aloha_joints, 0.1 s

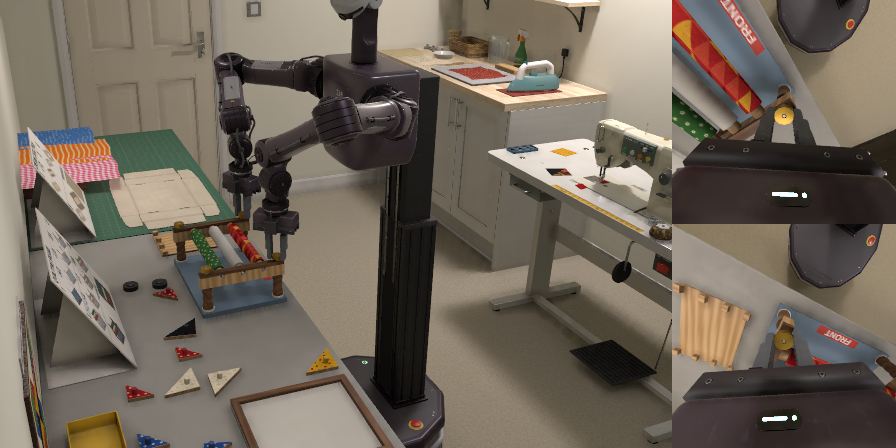R joints 93 42 -109 121 -74 -8 137, 369 -143 138, 0 0 -100, -50 86 0, 25. L joints 107 39 -126 123 -62 -2 -140, 369 158 139, 0 1 -100, -77 63 0, 25. Torso joints 799. Base. Camera 934 1789 997, -37 -83 -41, -91 40 1
[1.870, 0.675, -2.203, 2.146, -1.082, -0.038, -2.438, 0.23, 1.615, 0.732, -1.906, 2.111, -1.289, -0.133, 2.399, 0.23, 0.799, 0.000, 0.000, 0.000]

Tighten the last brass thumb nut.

[1.880, 0.663, -2.215, 2.145, -1.069, -0.033, -2.579, 0.01, 1.621, 0.730, -1.909, 2.111, -1.289, -0.127, 2.540, 0.01, 0.798, 0.000, 0.000, 0.000]
